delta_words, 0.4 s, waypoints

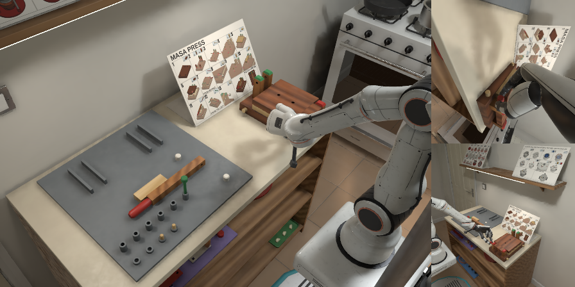R 294 990 1072, 57 58 58, -79 18 59, 6, tips 22 47 176, 22 85 179, 10 64 89, -15 61 80, -31 59 72. Base. Camera 1070, 0 71 71, 100 -1 0

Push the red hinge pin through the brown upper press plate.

R right 0 tipaway 0 open 7t500494500i499507500m500499502r500499502l500499502 B500500500
